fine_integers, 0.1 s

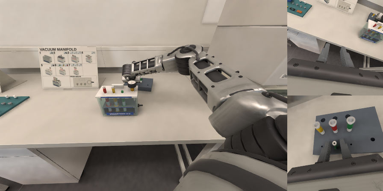R 664 -352 55, 57 -44 -70, -61 -79 -1, 28. L 374 255 259, 71 -34 -62, -43 -90 0, 32. Base. Head -35 36. Camera 111 -51 392, 66 -47 -59, -58 -82 0
66357,-35159,5478,25395,-8760,10739,2795,37353,25459,25911,26004,-5825,12663,3204,0,0,0,-6174,6314

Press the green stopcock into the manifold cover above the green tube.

66529,-35363,5279,25392,-8751,10759,2795,37341,25464,25912,26001,-5825,12665,3204,6,-1,0,-6169,6313
